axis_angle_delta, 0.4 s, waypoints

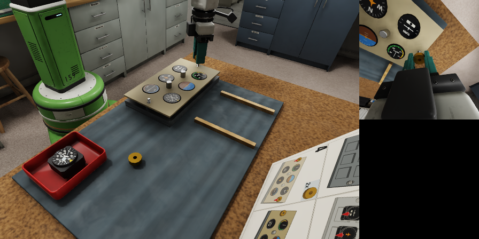R 750 -16 80, 0 0 -100, -66 75 0, 28. Camera 1037 -670 421, -35 66 -66, 87 50 4

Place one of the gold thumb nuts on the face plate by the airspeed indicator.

position: -0.2 -0.2 -0.2; gripper: 0.0
